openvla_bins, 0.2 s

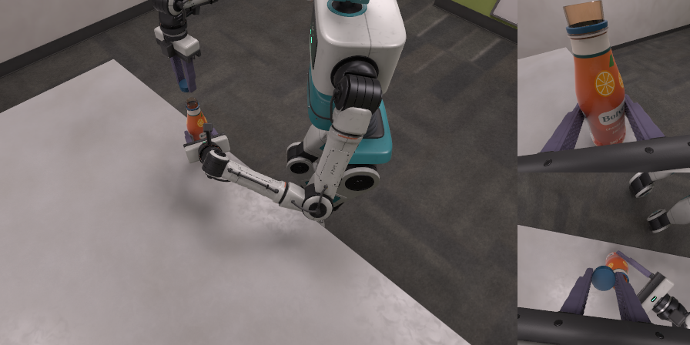R -216 -266 1079, 1 57 82, 75 54 -39, 40. L -201 -136 1203, -32 -44 84, 93 -31 20, 66. Camera 996, 0 -57 -82

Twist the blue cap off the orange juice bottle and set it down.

119 133 141 128 133 136 62 127 159 107 121 118 106 114
